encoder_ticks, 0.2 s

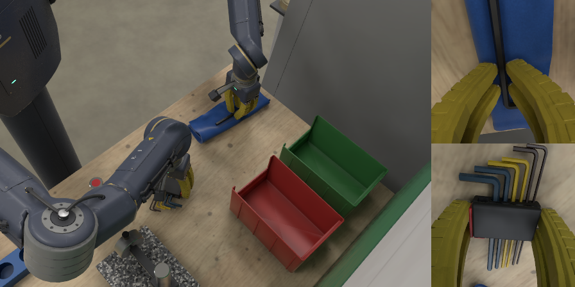R joints 95 21 -116 112 -117 78 -26, 491 -55 915, 0 0 -100, -100 -10 0, 72. L joints 94 42 -114 104 -115 81 -82, 570 248 922, 0 0 -100, -86 51 0, 7. Camera 729 -486 1929, -15 51 -85, 93 37 6
3128,2284,730,3322,714,2938,1749,72,3122,2526,746,3229,740,2968,1114,7

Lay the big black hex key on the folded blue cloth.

3121,2284,726,3321,706,2932,1752,62,3122,2526,746,3229,739,2968,1116,1
